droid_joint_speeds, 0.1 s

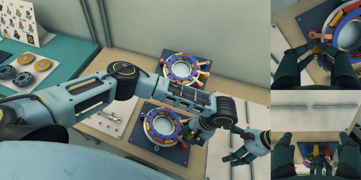R joints 81 86 -106 123 -93 60 36, 351 -291 987, 0 26 -97, -100 1 0, 112, tips 19 -66 132, 19 66 131, -19 66 131, -19 -66 131. L joints 69 -13 -96 73 75 -85 -27, 335 -144 972, -8 3 -100, 41 91 0, 8, tips 19 12 131, 19 -13 131, -19 -13 131, -19 13 131. Torso joints 844. Base. Camera 119 24 1531, 51 21 -83, 38 -93 0

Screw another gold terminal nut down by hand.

[0.00, 0.00, 0.00, 0.00, 0.00, 0.00, 0.00, 0.00, 0.000, 0.000, 0.000, 0.000, 0.000, 0.000, 0.000, 0.000, 0.000, 0.000, 0.000, 0.000, 0.06, 0.01, -0.07, 0.00, 0.05, 0.02, -0.66, 0.92, 0.000, 0.000, 0.000, 0.000, 0.000, 0.000, 0.000, 0.000, 0.000, 0.000, 0.000, 0.000, 0.000, 0.000, 0.000, 0.00]
